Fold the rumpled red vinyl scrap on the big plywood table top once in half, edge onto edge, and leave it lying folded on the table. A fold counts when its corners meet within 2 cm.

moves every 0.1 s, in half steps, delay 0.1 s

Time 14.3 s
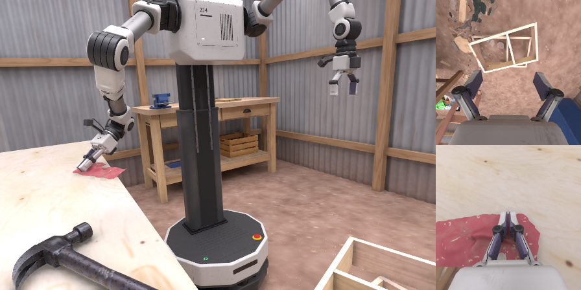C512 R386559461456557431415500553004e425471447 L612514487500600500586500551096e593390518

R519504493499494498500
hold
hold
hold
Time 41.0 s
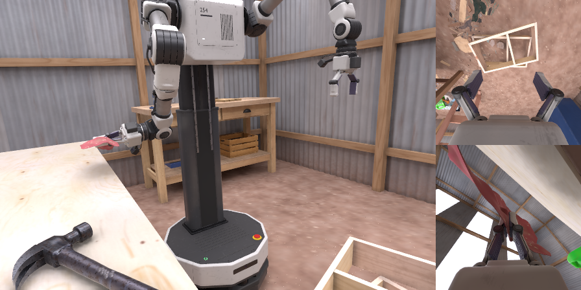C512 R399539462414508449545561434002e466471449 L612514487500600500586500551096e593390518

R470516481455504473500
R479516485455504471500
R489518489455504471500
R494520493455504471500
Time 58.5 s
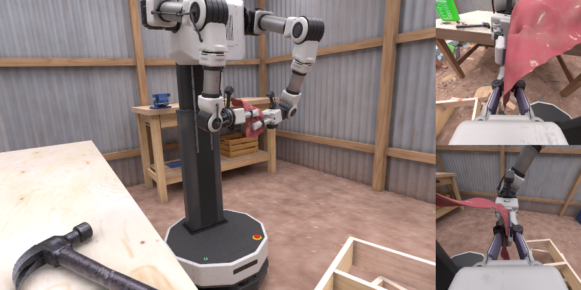C512 R534526498575499566565491425002e496449455 L533538499426520436435500576007e586454510

hold
L511496511500500500540
L527492524500500500540
L541490534498500501540
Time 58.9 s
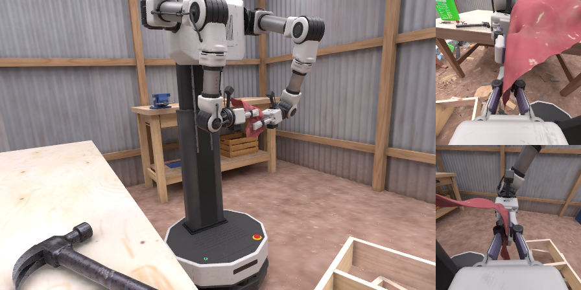C512 R534526498575499566565491425002e496449455 L534538500426521436435500576007e587453511

L551486542498500501540
L556478538499500502540
L553470527499502502537
L545456504499502502500
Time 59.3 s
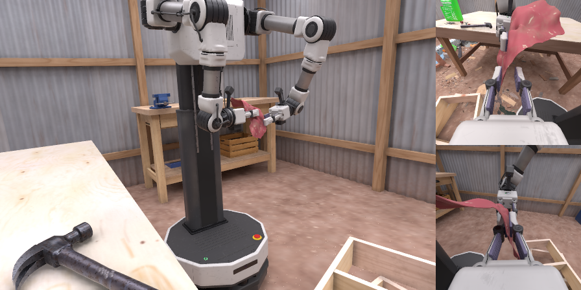C512 R534526498576500566565491425002e496449455 L545535508426519435434500575037e601452518

L536444482
L523440463498500501500
L507446450
L487458446
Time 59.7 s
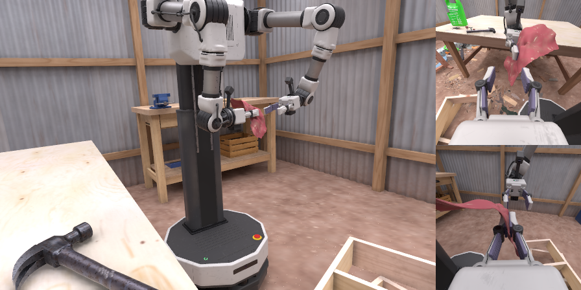C512 R534526498575499566565491425002e496449455 L554524506426518436434500575052e609440521

L470472446
L455488448
L445496451
L444500455
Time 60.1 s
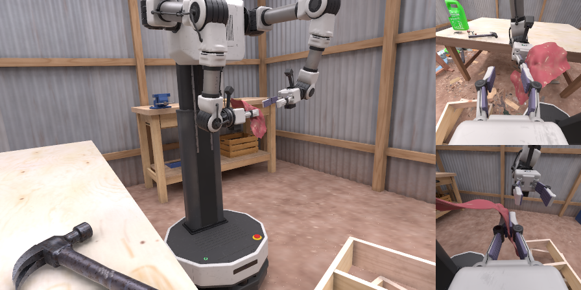C512 R534526498575499566565491425002e496449455 L549518494425518436435500576052e599432513

L449502460
L461502471
L470500481
L477500498
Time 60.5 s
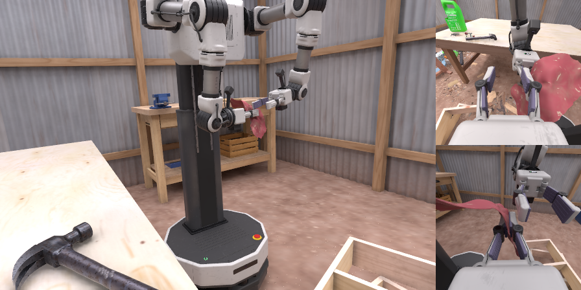C512 R534526498575499566565491425002e496448455 L539518485425518436435500576052e584431505

L479502514
L475502523
L474500526
L476500525
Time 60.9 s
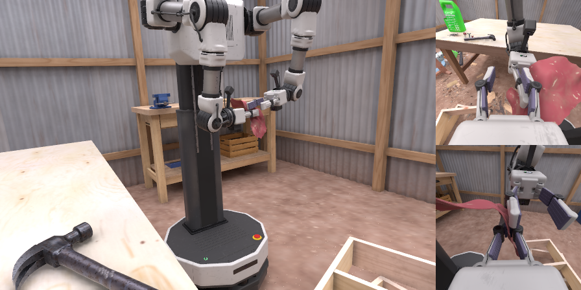C512 R534526498575500566565491425002e496448455 L534518487426518436434500576051e580432504

L475500528
L480502524
L484506519
L491514511
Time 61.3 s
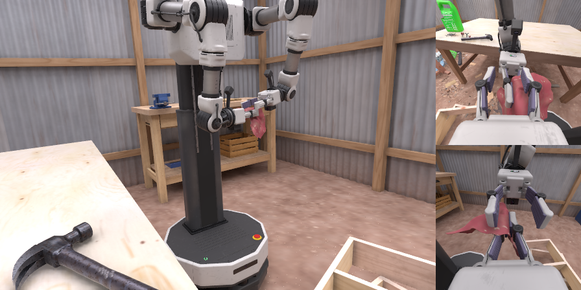C512 R534526498576499566565491425002e496449455 L530518492426518435434500575051e577434503

L496520507
L499526504
R496498501 L501528504
L501516502
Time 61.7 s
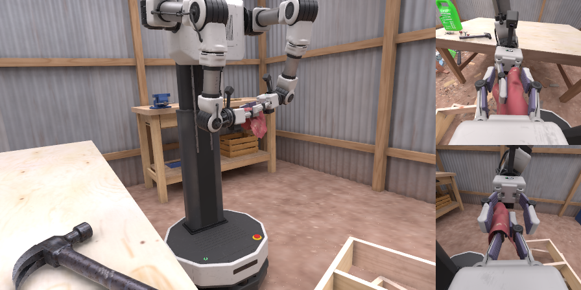C512 R534526498576500566565491425002e496449455 L529522494426518435434500575052e578439504

L498504501
hold
hold
L498508501
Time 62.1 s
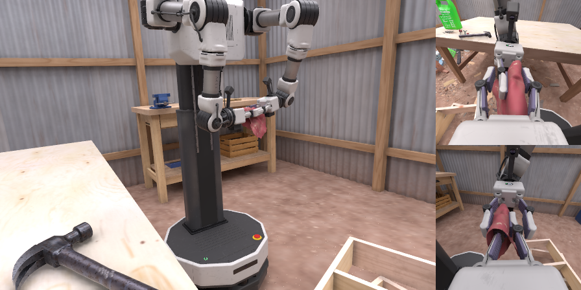C512 R534526498576500566565491425002e496448455 L529524494426518435434500575052e579441504

L501516502498500501500
L502520501497500503500
L501520504
L501520504497500503500
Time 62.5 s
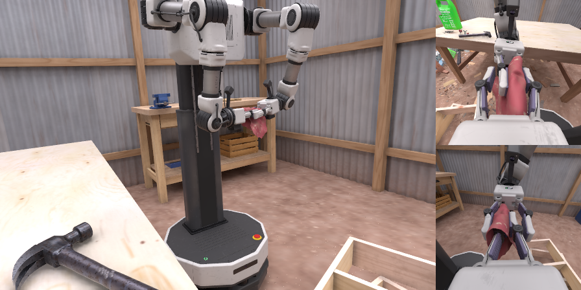C512 R534526498576500565565491425002e496448455 L530527495425516435434500576052e580445505

L501522504
L501520502497500503500
L501520504497500503500
L501518504497500503500
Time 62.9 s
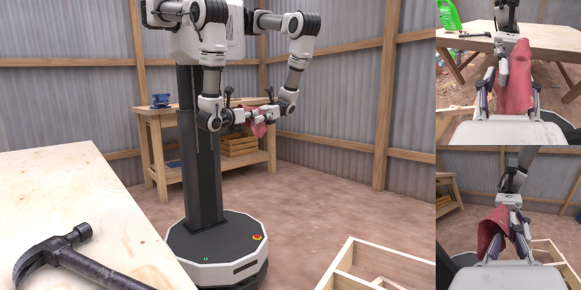C512 R534526498576500566565491425001e496448455 L530532495425513435435500576052e582451507

L501516504499500502500
L499514504499500502500
L497510505497500503468
L497504505
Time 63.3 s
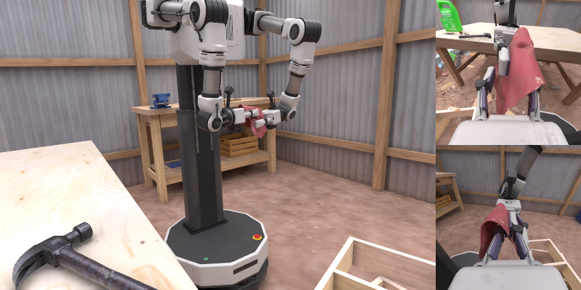C512 R534526498575500566565491425001e496448455 L531535496425510435435500576052e583456510

L498502507
L496500507
L495498505
hold
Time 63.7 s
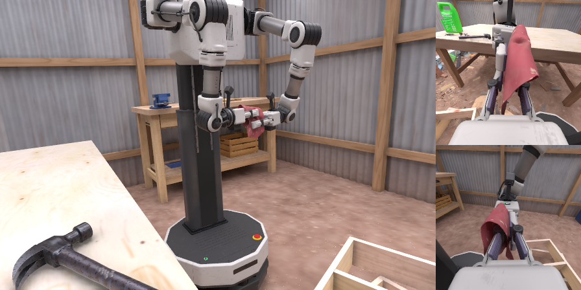C512 R534526498575499566565491425002e496448455 L531536497425508435435500576020e583457510

L496500501
hold
hold
hold
R498500501490500493500 L499500502
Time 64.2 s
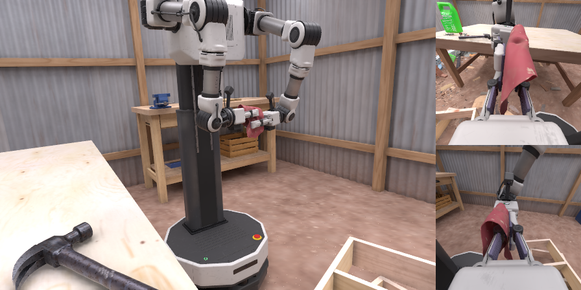C512 R534526498575500566565491425002e496448455 L531536497425508435435500576020e583458510

R498498501479502483500
R496498501476502480500 L499500504
R496498501475500478500
R498498499473500478500 L499502502
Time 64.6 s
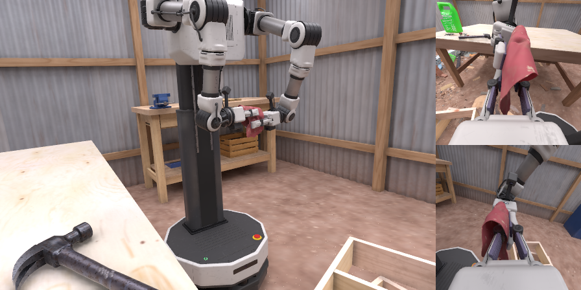C512 R534526498576500565562473427002e496448455 L531536498425508435435500576020e584458511

R498498499473500478500 L499502502
R496496501475500478500
R496496501475500478500 L501500502
R498498501475500478500 L501500502
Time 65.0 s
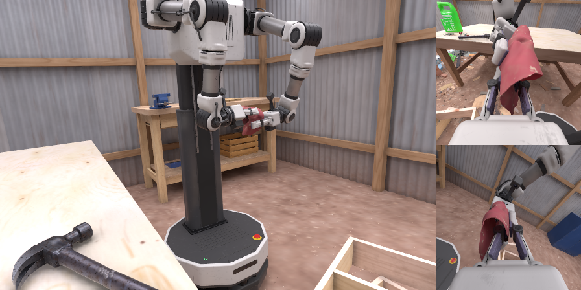C512 R534525498576500565556449435001e496448455 L531537498425508435435500576020e584458511

R498500501476500480500 L499502502
R496498501475500478500 L499502502
R496498501476500480500 L499500502
R498498501484500488500 L499500502
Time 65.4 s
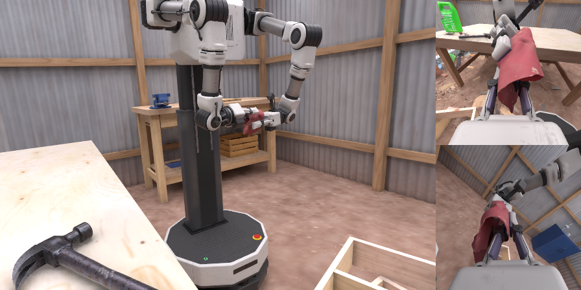C512 R534525499576500565546430446002e496447455 L532537499425508435435500576020e585458511

hold
hold
hold
R496500501 L495500504502500499540
L493502504502500499540
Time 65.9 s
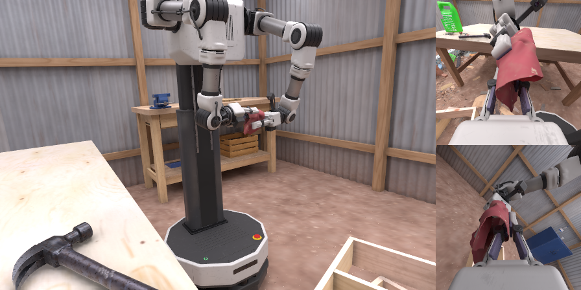C512 R534525499576500565544426449002e497447455 L532537499425509435435500576020e585459511

L488504508500500500540
L481504514500500500528
L477506515
L477506513
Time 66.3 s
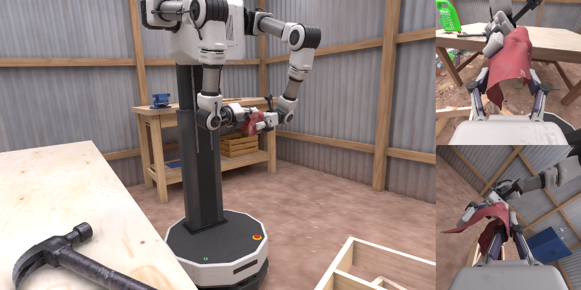C512 R534525499576500565544426449001e497447455 L529538501425509435435499576070e583460511

hold
hold
L498500501
hold
L496500501498500501513
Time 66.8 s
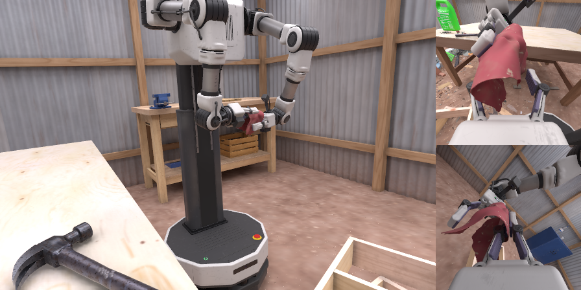C512 R534525499576500565544426449001e497447455 L527539502425509435435499576070e582461511

L492500500490500509500
L488500501481500520500
L485496500476500525500
L484494496476500525500
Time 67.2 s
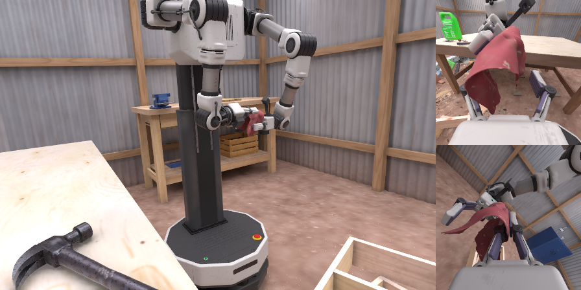C512 R533525499576500565544426449001e497447455 L526539502424495435435500576083e581466513

L486494495478500525500
L488496495481500522500
L493496496484498519500
L496498499488498516500
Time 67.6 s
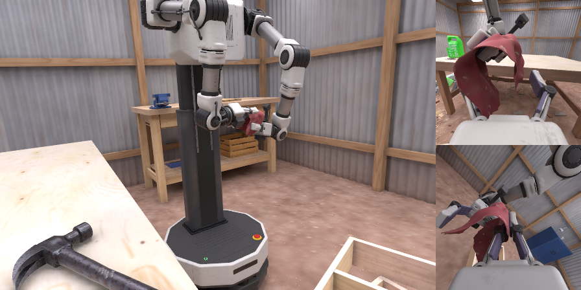C512 R533525499576500565544426449001e497447455 L523537501427472438435501576083e576476517

hold
hold
L498500501500500500500
hold
hold
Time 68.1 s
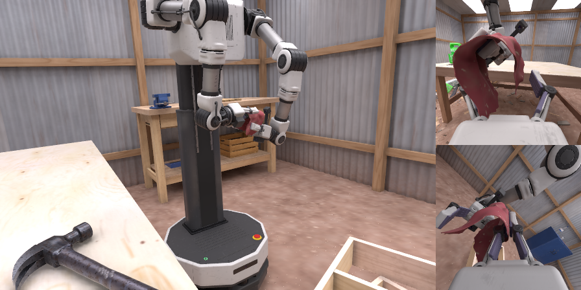C512 R534525499576500565544426449001e497447455 L523537501429466439435500576083e574480519

L501498496
L506498492500500500460
L513500494500500500460
L520504497500500500460
L519504495500500500490
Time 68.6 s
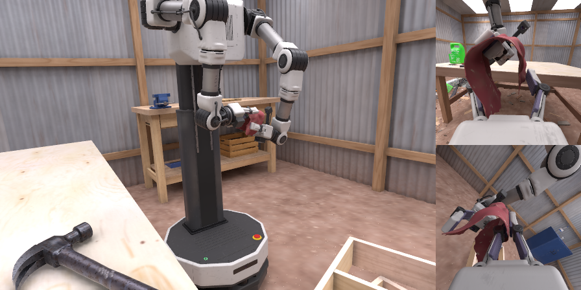C512 R533525499576500565544426449001e497447455 L525537499429466439435500576059e575480519

L514502492499500498490
L508500492499498498490
L505498495500498500490
L501498498500500500490
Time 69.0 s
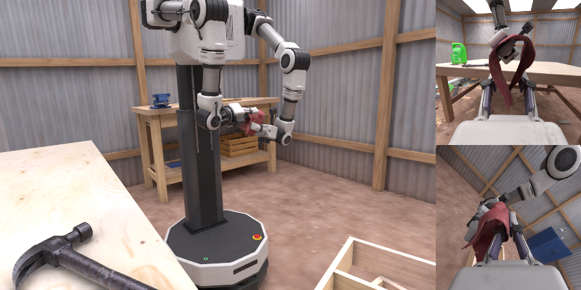C512 R534525499576500565544426449001e497447455 L529538498429466439435501576034e577480520

L498500499500500500490
L498500501500500500490
L498500501500500500490
L498500501500500500490
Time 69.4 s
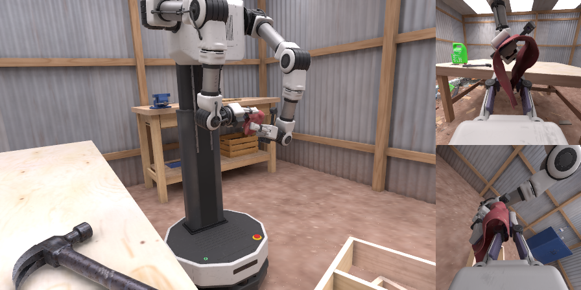C512 R533525499576500565544426449001e497447455 L529538497429466439435500576025e578480520

L496500501500500500492
hold
hold
hold
